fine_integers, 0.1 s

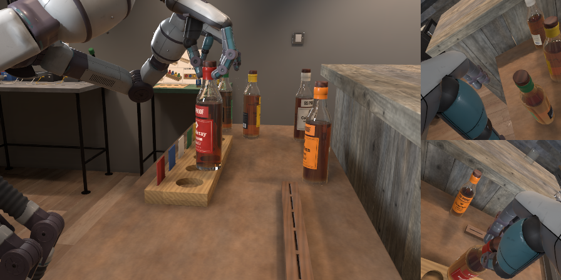R 755 -405 273, 1 0 -100, 97 -26 0, 16, tips 22 39 152, 31 75 154, 6 77 155. L 782 287 237, 0 0 -100, -100 0 0, 119, tips 21 14 152, 30 -130 154, 6 -130 154. Camera 765 -1247 335, -1 97 -25, 100 1 0
75506,-40539,27348,24893,19145,98,1639,2220,3933,15247,3054,7547,15428,572,7678,15457,78174,28678,23711,22214,-22204,-10,11900,2132,1356,15192,2992,-12958,15361,576,-13008,15449

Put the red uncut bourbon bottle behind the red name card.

74402,-41452,27708,26193,17398,-25,169,2455,6989,14029,2921,5534,14593,666,6360,14868,78097,28711,23757,22221,-22208,-4,11900,2132,1355,15192,2992,-12958,15361,576,-13008,15449
